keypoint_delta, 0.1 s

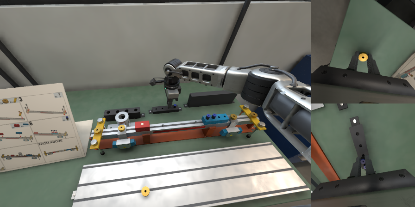R 71 454 438, 0 100 1, -12 -1 99, 13. L -577 494 -2, 0 100 0, -37 0 93, 25. Base. Head -7 46. Camera 506, 0 72 70, 100 0 0

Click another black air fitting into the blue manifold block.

R510464493499500513501500487 L500500500509499478491499523 B500500500
